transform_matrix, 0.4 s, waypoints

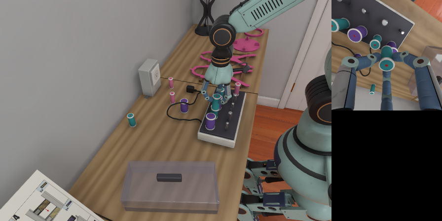R 298 23 192, 1 1 -100, 5 100 1, 24, tips 0 -21 146, 18 10 146, -16 9 145. Base. Camera 193 627 716, 34 -64 -69, -92 -39 -9
matrix: -0.999 0.050 0.011 0.298 0.050 0.999 0.007 0.023 -0.010 0.007 -1.000 0.192; gripper: 0.024; thumb: 0.000 -0.021 0.146; index: 0.018 0.010 0.146; middle: -0.016 0.009 0.145
base: 0.000 0.000 0.000

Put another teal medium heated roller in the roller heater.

matrix: -0.999 0.034 0.003 0.247 0.034 0.999 0.003 -0.008 -0.003 0.003 -1.000 0.173; gripper: 0.009; thumb: 0.000 -0.007 0.140; index: 0.000 -0.001 0.136; middle: 0.000 -0.001 0.136
